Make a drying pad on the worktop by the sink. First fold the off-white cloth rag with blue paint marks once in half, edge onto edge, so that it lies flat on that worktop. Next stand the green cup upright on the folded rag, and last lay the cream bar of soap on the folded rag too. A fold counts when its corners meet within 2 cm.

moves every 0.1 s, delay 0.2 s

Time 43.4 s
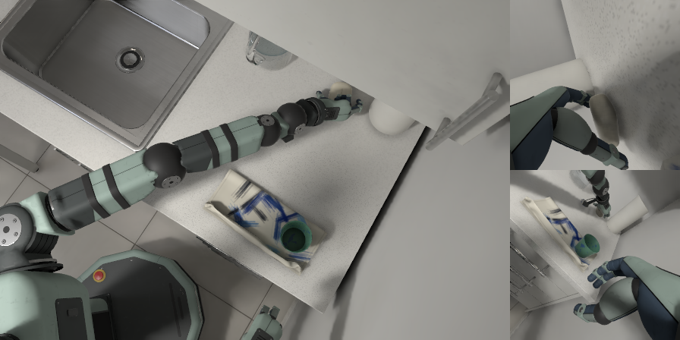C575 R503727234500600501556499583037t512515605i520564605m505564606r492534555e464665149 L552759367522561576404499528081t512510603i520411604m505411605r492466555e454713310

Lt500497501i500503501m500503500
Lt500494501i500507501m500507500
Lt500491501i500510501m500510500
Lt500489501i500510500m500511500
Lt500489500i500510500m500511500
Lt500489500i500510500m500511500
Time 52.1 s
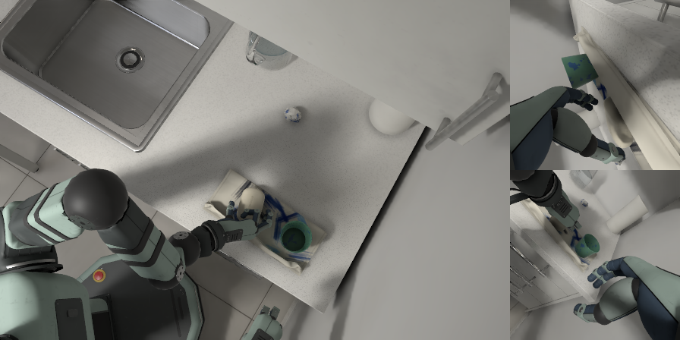C575 R503727233500600501556499583037t512515605i520564605m505564606r492534555e464666149 L497749293522562575404500528073t513503605i520419606m505418605r492466555e438660283

L488467496t500505499i500496500m500494500
L484463501i500496500
L482465504i500497500
L482470505e471487517
L485477506t500501500e480494520
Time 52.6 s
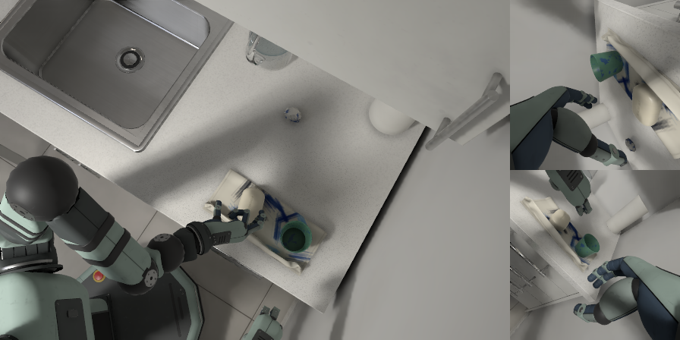C575 R503727233500600501556499583037t512515605i520564605m505564606r492534555e464666149 L490731292523562575404500528081t513508604i520413605m505412606r492466555e422648287

L489482505e487498520
L494490503e494501512
Le500501504
L499499500
L499499499
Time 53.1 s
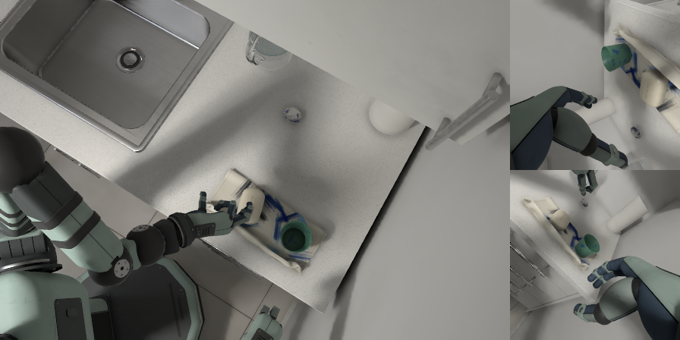C575 R503727234500600501556499583037t512515605i520564605m505564606r492534555e464665149 L486723294522562575404500528081t513509604i520415606m505412605r492466555e414647295

hold
hold
hold
hold
hold
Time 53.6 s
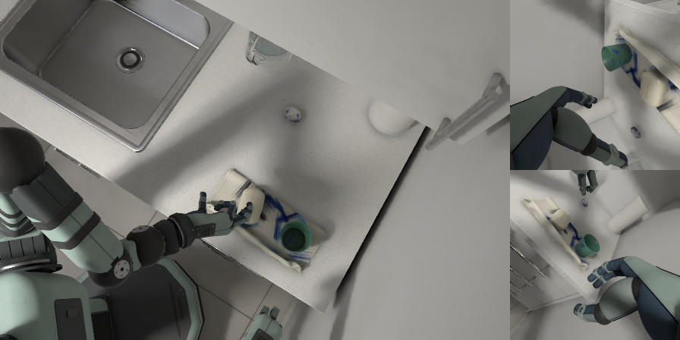C575 R503727233500600501556499583037t512515605i520564605m505564606r492534555e464665149 L486723294522562575404500528081t513509604i520415606m505412605r492466555e415646294

hold
hold
hold
hold
hold
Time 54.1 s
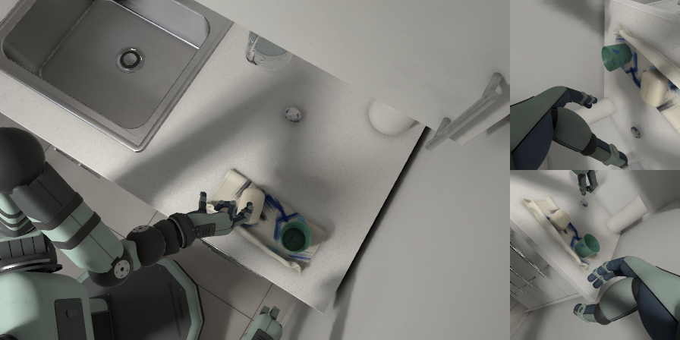C575 R503727233500600501556499583037t512515605i520564605m505564606r492534555e464665149 L486723294522562575404500528081t513509604i520415606m505412605r492466555e415646294

done
